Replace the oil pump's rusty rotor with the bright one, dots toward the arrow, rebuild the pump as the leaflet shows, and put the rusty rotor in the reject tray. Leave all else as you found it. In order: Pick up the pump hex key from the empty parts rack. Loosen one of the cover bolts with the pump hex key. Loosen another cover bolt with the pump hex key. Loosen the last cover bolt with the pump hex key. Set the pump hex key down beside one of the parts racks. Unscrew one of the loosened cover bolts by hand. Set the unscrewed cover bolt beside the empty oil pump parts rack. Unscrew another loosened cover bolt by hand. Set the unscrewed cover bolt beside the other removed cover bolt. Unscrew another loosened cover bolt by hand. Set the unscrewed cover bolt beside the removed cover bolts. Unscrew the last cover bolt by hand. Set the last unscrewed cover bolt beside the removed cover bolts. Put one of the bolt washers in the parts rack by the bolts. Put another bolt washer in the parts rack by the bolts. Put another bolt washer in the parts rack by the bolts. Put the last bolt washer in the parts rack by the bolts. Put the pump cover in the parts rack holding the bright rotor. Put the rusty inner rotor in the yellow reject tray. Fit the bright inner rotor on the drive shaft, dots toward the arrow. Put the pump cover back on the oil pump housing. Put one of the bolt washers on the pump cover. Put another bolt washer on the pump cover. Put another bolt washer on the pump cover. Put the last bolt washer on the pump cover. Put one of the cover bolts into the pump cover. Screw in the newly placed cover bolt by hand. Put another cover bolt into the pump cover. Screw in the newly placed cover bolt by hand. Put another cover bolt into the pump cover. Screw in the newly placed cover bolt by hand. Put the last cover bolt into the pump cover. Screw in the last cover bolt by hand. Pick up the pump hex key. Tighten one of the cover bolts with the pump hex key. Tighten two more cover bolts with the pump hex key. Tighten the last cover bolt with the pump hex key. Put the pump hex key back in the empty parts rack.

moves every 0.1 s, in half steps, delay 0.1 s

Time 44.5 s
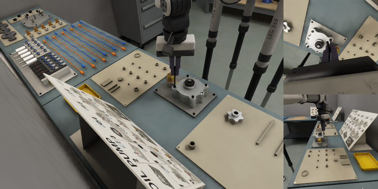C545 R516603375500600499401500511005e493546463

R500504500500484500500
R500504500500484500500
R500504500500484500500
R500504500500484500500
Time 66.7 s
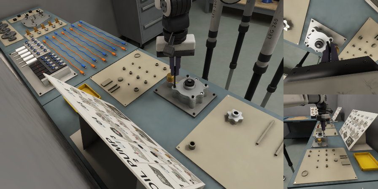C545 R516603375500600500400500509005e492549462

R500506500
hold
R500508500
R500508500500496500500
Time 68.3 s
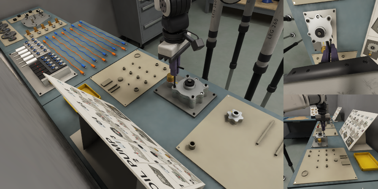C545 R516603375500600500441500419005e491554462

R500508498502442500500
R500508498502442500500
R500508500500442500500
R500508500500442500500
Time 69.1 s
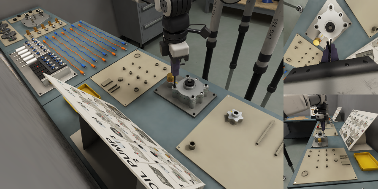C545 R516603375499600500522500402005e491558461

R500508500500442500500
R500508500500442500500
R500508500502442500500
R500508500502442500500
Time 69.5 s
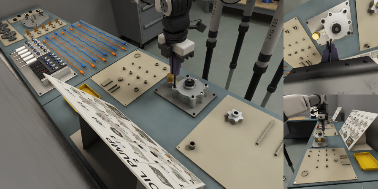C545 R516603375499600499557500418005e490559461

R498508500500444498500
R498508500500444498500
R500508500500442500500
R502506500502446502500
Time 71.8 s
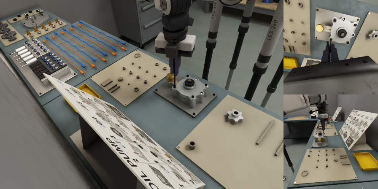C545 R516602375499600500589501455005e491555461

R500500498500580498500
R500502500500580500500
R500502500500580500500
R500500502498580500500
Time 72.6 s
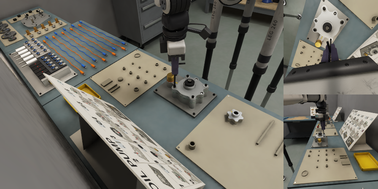C545 R516602375500600500489500401005e493546463

R498498500500580498500e500488500
R498498500500580498500e498500500
R500502500500580500500
R502502500500580500500
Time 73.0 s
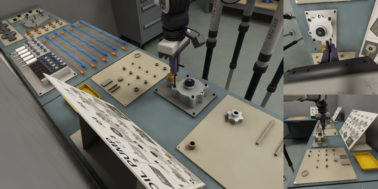C545 R516601375500600500434500425005e493543463

R500498500500580500500
R500500502500580500500
R500500500500582500500
R500500500500580500500
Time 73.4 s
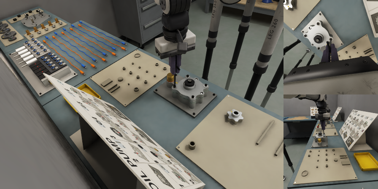C545 R516602375500600500403500476005e494539463

R498500500500580500500
R500500500500580500500e504490502
R500500500500580500500e500498500
R500500500500580500500e496508500
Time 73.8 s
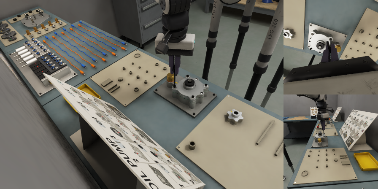C545 R516602375500600500407500536005e496534463

R500500500500580500500e494514500
R500500500500580500500
R500500500500580500500e504486500
R500498500500580500500e498508500
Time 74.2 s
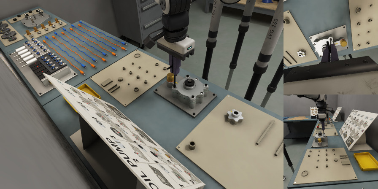C545 R516602375500600500444500583005e495535463

R500500500500562500500e494518500
R500500500500530500500
R500500500500508500500
hold
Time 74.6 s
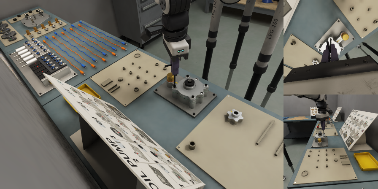C545 R516602375500600500484500599005e495536463

R500500500
hold
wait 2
R500502500
R500504500
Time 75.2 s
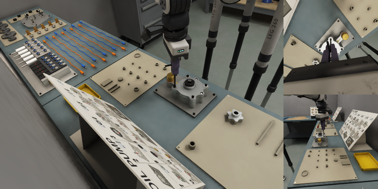C545 R516602375500600500484500599005e495536463

R500506500
R500506500
R500504500
R500504500
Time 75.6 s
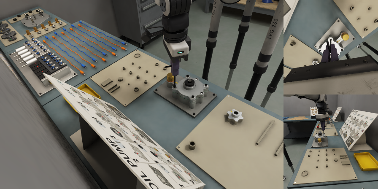C545 R516603375500600500484500599005e495537463

R500504500
R500506500
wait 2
R500504500
hold
R500506500
R500508500
hold
R500508500500490500500
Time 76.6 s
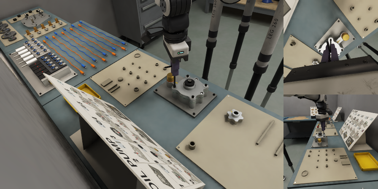C545 R516603375500600499484501599005e495537463

R500508500500472500500
R500508500500460500500
R498508500500456498500
R498508500500454498500
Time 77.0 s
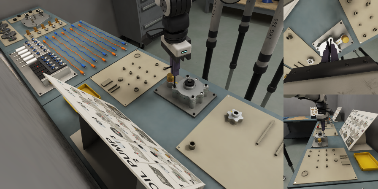C545 R516603375500600499463500593005e494538463

R500508500500454500500
R500508500500454502500
R500508500500454500500
R500502502500468500500
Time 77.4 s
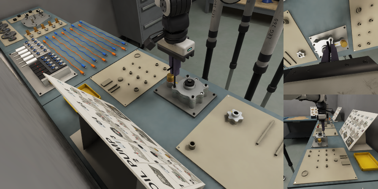C545 R516603375500600499434500575005e494541463

R500498502500490500500
R500498500502504500500
R500498500502508500500
R500500500500506500500
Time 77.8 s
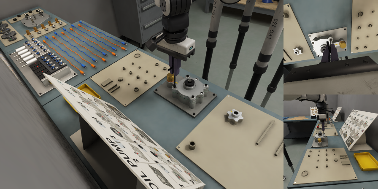C545 R516603375500600500429500571005e493541463

hold
hold
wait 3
R502492498
R506484492
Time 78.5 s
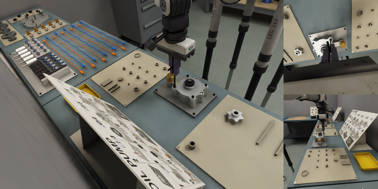C545 R516603375500600500431500572005e494541463

R519486477500496500500
R533496465500490500500
R540502457500488500500
R540502455500490498500
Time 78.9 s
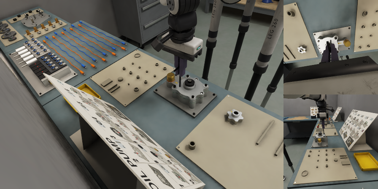C545 R521601370500600500427500569005e493539457

R537502459500490498500
R533502465500492500500
R521506475500494500500
R510510488
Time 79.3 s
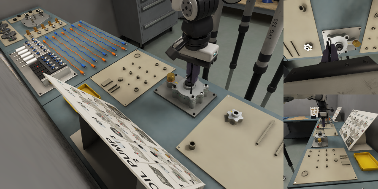C545 R529601361500600500423500564005e494539445

hold
hold
hold
R500502500
R500504500
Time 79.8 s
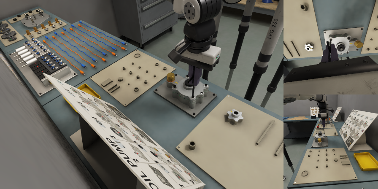C545 R529602360501600500422500563005e494540443

R500504502
R500504502
hold
R500504500
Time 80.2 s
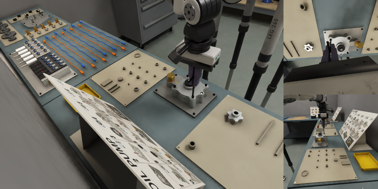C545 R529603361501600500422500563005e493540443

R500504500
R500504500
R500506500
hold
R500500500
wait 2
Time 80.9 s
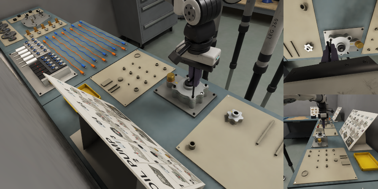C545 R530603360501600500422501563005e493540443

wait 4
R500504502
R500506502
R500508500
hold
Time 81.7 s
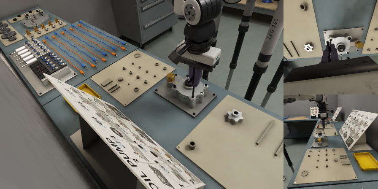C545 R530603361500600500422501563005e493540443

hold
R500506502500498500500
R500506502500494500500
R500506502500488500500
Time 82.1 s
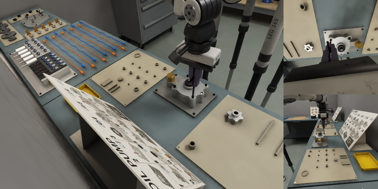C545 R530603360500600500422501563005e493540443

R500506500502486500500
R500500500500502500500
hold
R500500500500504500500
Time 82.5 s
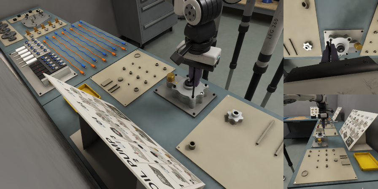C545 R530603361500600500420500559005e493540443

hold
hold
hold
R500502500500496500500
R500506500500492500500
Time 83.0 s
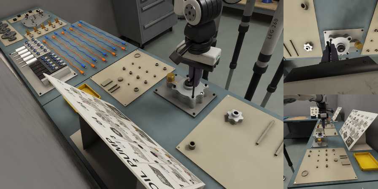C545 R530603361500600500421500561005e493540443

R500508500500490500500
R500508500500490500500
hold
R500506500
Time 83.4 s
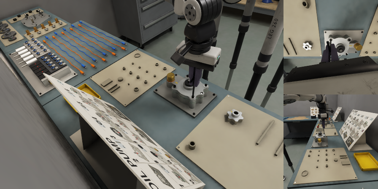C545 R530604361500600499417500556005e493541443

hold
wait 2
R500506500500498500500
R500506500500494500500
R500508500500490500500
